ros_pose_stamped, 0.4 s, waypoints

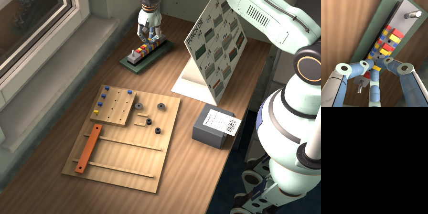R 627 -221 81, -1 0 -100, 96 -28 -1, 7, tips 0 -10 146, 11 6 147, -11 6 147. Base. Camera 85 963 1149, 25 -61 -75, -92 -40 1
pose: {position: {x: 0.6270, y: -0.2211, z: 0.0812}, orientation: {x: -0.802, y: -0.598, z: 0.002, w: 0.004}}
gripper: {position: 0.0074}
thumb: {thumb_x: 0.0000, thumb_y: -0.0102, thumb_z: 0.1461}
index: {index_x: 0.0112, index_y: 0.0057, index_z: 0.1465}
middle: {middle_x: -0.0106, middle_y: 0.0063, middle_z: 0.1465}
base: {forward: 0.0000, left: 0.0000, turn_left: 0.000}

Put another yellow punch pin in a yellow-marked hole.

pose: {position: {x: 0.6270, y: -0.2212, z: 0.0813}, orientation: {x: -0.802, y: -0.598, z: 0.002, w: 0.004}}
gripper: {position: 0.0199}
thumb: {thumb_x: 0.0000, thumb_y: -0.0173, thumb_z: 0.1460}
index: {index_x: 0.0159, index_y: 0.0092, index_z: 0.1466}
middle: {middle_x: -0.0154, middle_y: 0.0097, middle_z: 0.1466}
